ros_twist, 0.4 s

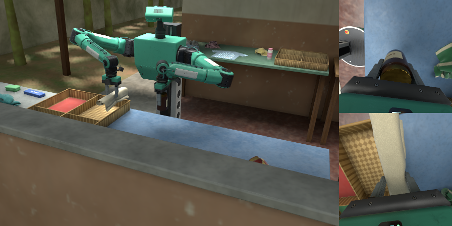R 557 -89 162, 0 -1 -100, 0 100 -1, 51. L 527 236 167, 0 0 -100, 100 0 0, 64. Base. Camera 2152 973 903, -84 -35 -41, -40 92 2

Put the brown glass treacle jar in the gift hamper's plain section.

right_twist: {linear: {x: 0.000, y: 0.000, z: 0.000}, angular: {x: 0.00, y: 0.00, z: 0.00}}
right_gripper: {position: 0.049}
left_twist: {linear: {x: 0.000, y: 0.000, z: 0.000}, angular: {x: 0.00, y: 0.00, z: 0.00}}
left_gripper: {position: 0.056}
cmd_vel: {linear: {x: 0.002, y: -0.024}, angular: {z: 0.000}}
